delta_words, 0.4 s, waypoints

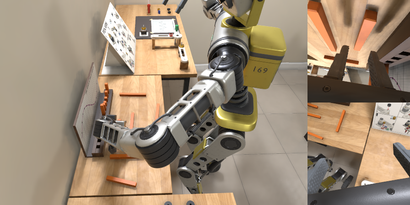R 85 392 1082, -51 82 -27, -47 -1 88, 110. L -161 726 623, 4 71 70, -100 0 7, 34. Base. Camera 769, 0 69 72, 100 0 0

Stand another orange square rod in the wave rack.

L right 1 down 24 away 4 tipaway 0 B500500500
